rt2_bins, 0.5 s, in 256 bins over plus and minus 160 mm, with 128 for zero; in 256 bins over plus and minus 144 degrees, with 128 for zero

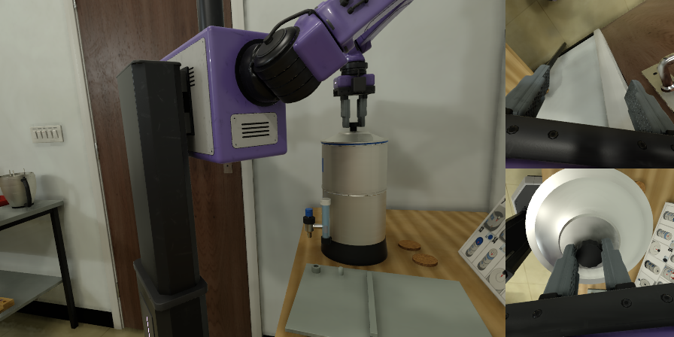R 390 -128 369, 0 -1 -100, 84 -54 0, 31. L 325 385 313, 0 0 -100, 0 100 0, 94. Base. Camera -271 -642 398, 53 83 -17, 84 -55 -6

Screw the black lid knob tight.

0 128 128 128 128 128 74 179 128 128 128 128 128 128 0 128 128 128
